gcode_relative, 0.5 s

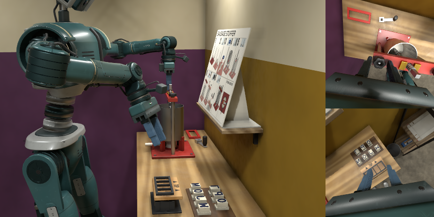R 392 -266 1026, 41 -10 -91, -23 -97 0, 40. L 370 404 1083, 0 -1 -100, 14 -99 1, 43. Base. Camera 504 -1284 1326, -10 98 -20, 100 9 -1

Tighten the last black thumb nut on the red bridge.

T2 G91 G1 X-0.2 Y0.5 Z0.0 A0.0 B0.0 C32.0 S42.8
